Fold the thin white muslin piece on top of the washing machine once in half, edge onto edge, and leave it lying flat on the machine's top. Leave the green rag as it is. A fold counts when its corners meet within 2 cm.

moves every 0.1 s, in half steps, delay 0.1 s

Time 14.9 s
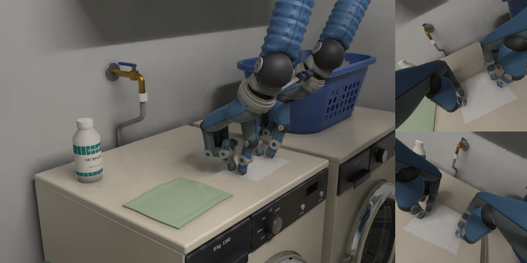C517 R545609561492599489421501562000t526557698i530590700m511570620r482565607e639458585 L522609531510599511578499438000t526443698i530409700m511430620r482436606e578444510

R509502494t500505500i501494500 L509502496i501505500
R511502494t500505500i501494499 L511502494t500495500i501505500
Rt500505500 Lt500495500i501505500
R509502496t500505500 L509502496t500495500i501505499
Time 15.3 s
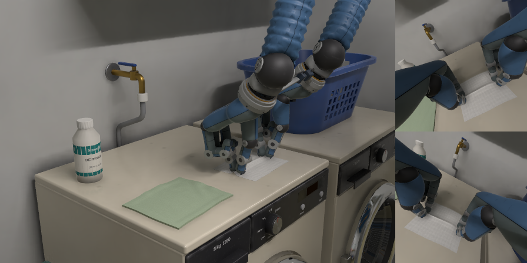C517 R546609560492599488421501562000t526564698i531584701m511570620r482565607e639458585 L523609531510599510579499438000t527436698i530414701m511430620r482436606e578444510

Rt500506500 Lt500498499i500504499
Rt500504498i501494498m500500499r500500499 Lt500495498i501509498m500500499r500500499
Rt501508497i502489497m500500495r500500496 Lt501491497i502513496m500501495r500500495
Rt501511496i502485495m500499495r500500495 Lt501488497i502514496
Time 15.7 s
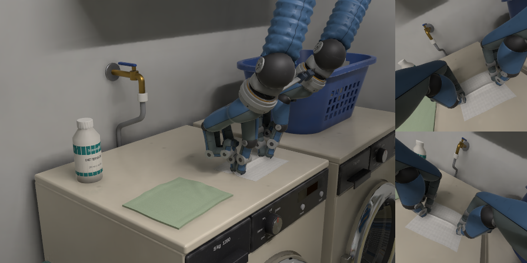C517 R546609560492599488421501562000t526566699i530587701m511570620r482565607e639458585 L523609530510599510579499438000t527435698i530414701m511430620r482436606e579444510

Rm500499495r500500495 Lm500501495r500500495
Rm500500495r500500495 Lm500500495r500500495
R504500499m500500495r500500495 L506502499t501488496m500500495
Rm500500495r500501496e499520515 L506500499i502513496m500500495r500499496
